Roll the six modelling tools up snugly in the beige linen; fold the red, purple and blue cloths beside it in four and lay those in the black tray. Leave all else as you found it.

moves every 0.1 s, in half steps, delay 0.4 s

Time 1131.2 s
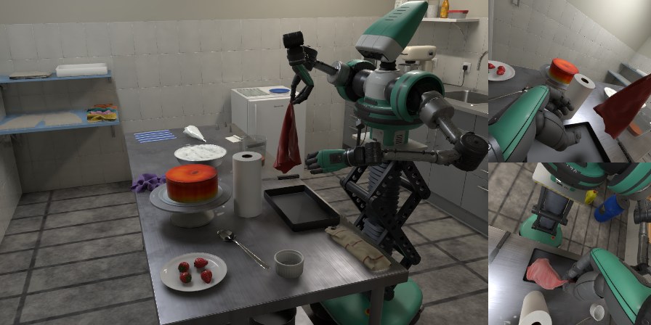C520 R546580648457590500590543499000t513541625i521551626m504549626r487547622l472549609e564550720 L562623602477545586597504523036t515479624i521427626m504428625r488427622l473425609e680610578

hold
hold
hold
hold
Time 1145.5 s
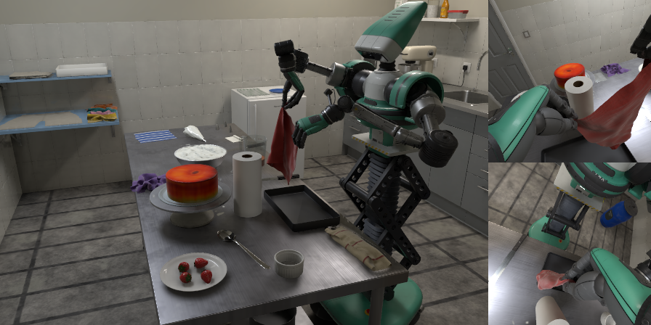C520 R540589667458591498590542505000t513541625i520551626m504549626r487547622l472549609e557556741 L549614629471590533593518533000t513461626i521449626m505451626r488453622l472451609e651605574

R490526522500496500500e498508525 L503480510474494502500
R493526521500496500500e499506523 L505482510474494502500
R495526521500496500500 L505484510476494502500
R495524520501496498500 L504486508478496503500
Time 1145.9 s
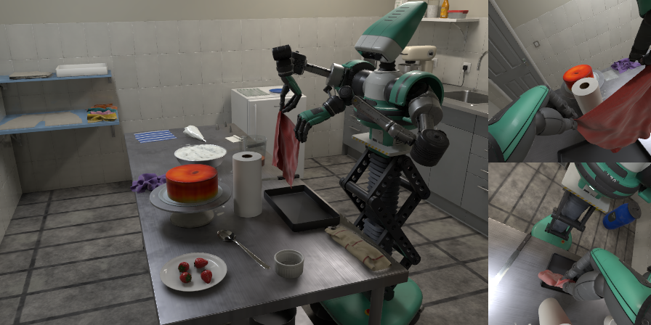C520 R538595673458591497590543508000t513541625i520551626m504549626r487547622l472549609e556559746 L550609630468594512590527534000t513461626i521449626m505451626r488453622l472451609e643605576

R494520517503496499500 L502486507480496502500
R495516513502498501500 L503490503487496502500
R497510509 L502494501491498501500
R497504508
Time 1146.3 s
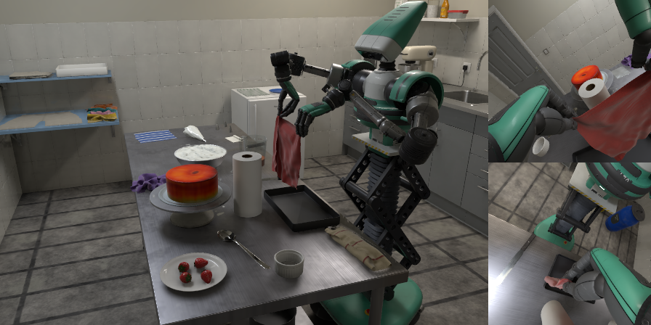C520 R536600676458591495590542510000t513541625i520551626m504549626r487547622l472549609e555561751 L551606631466594497589533533000t513461626i521449626m505451626r488453622l472451609e635604578

hold
hold
hold
hold
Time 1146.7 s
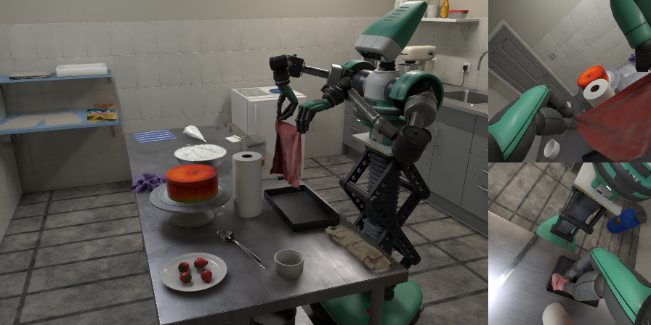C520 R536603678458591495590542512000t513540625i520551626m504549626r487547622l472549609e555562752 L551604632465593487588537531000t513461626i521449626m505451626r488453622l472451609e632603580

hold
B500502500
B500506500
B500513500
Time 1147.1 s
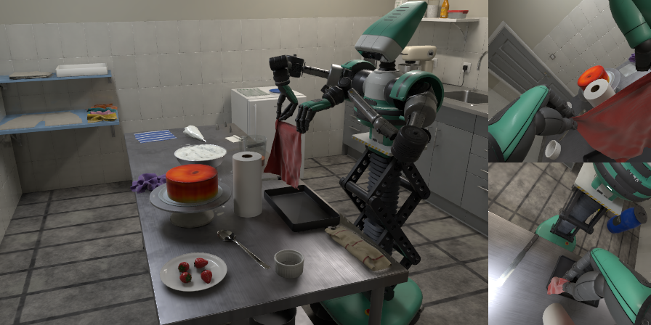C520 R536603678458591495590542512000t513540625i520551626m504549626r487547622l472549609e555562752 L551604632465593487588537531000t513461626i521449626m505451626r488453622l472451609e632603580

B500520500
B500527500
B500533500
B500539500
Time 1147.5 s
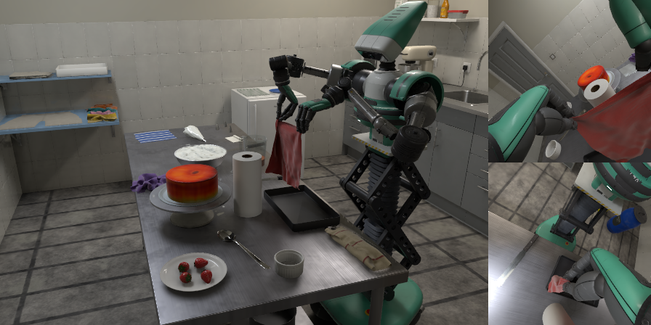C520 R536603678458591495590542511000t513540625i520551626m504549626r487547622l472549609e556562750 L551604631465593487588537531000t513461626i521449626m505451626r488453622l472451609e633603577

B501543501
B501548501
R500500500 B500552500
B500556500
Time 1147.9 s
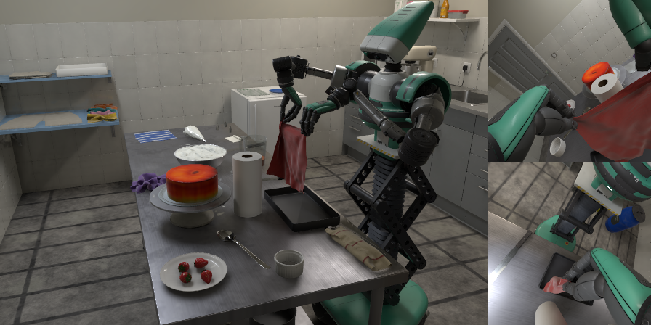C520 R540603666458591495590542511000t513540625i520551626m504549626r487547622l472549609e560562737 L555604620465593487588537531000t513461626i521449626m505451626r488453622l472451609e637603565

B500559500
B501561500
B500562501
B500562501
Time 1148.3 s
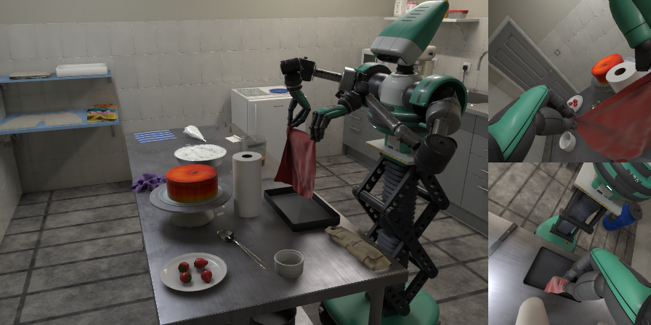C520 R547604646458591495590542512000t513540625i520551626m504549626r487547622l472549609e567562717 L562604600465593487588537531000t513461626i521449626m505451626r488453622l472451609e644603544

B500561500
B501560500
B501559501
B500556500
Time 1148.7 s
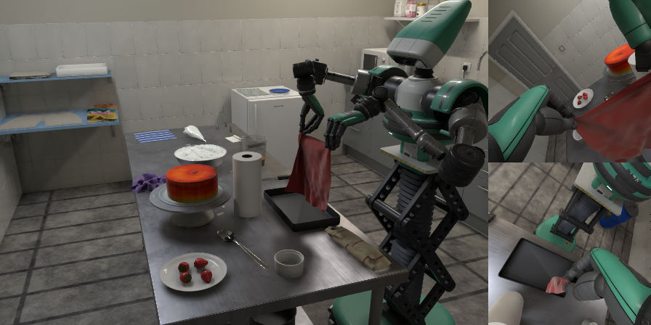C520 R556604618458591495590542512000t513540625i520551626m504549626r487547622l472549609e575562693 L571604572465593487588537531000t513461626i521449626m505451626r488453622l472451609e653603520

B500552500
B500548500
B501544501
B500538500
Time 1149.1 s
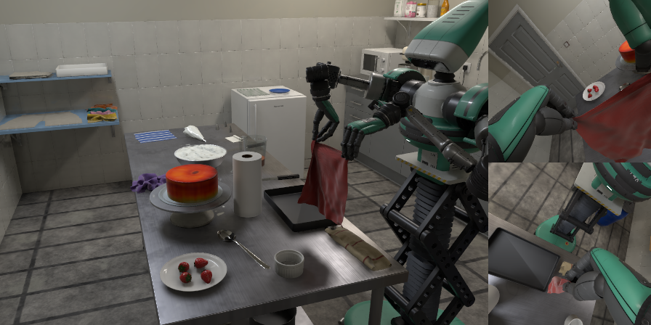C520 R563603598458591495590542512000t513540625i520551626m504549626r487547622l472549609e583562669 L579604551465593487587537531000t513461626i521449626m505451626r488453622l472451609e660603497

B500532500
B500526500
B501520500
B500513500
